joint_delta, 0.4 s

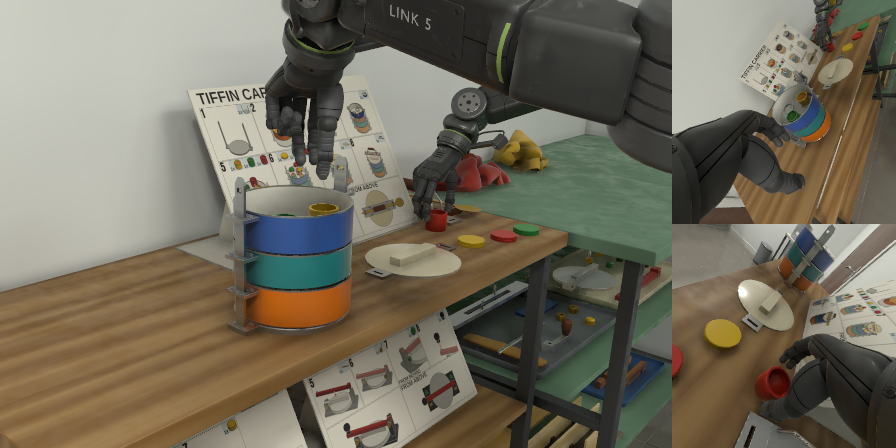R joints 18 70 -39 84 109 -49 -68, 446 -399 35, 0 0 -100, 57 82 0, 55, tips 13 6 104, 20 73 105, 5 73 105, -8 34 55, -18 33 50. L joints 66 58 -57 98 96 -70 -28, 532 231 254, 0 0 -100, -48 88 1, 46, tips 13 -10 105, 20 -69 105, 6 -69 105, -8 -34 56, -18 -33 50. Torso joints 792. Base. Camera 366 941 414, 19 -94 -29, -98 -21 3

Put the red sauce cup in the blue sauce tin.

R501496499496498500498499t500502500i500498500m500498500r500500500l500500500 Lt500500500i500500500l500500500 B500500500
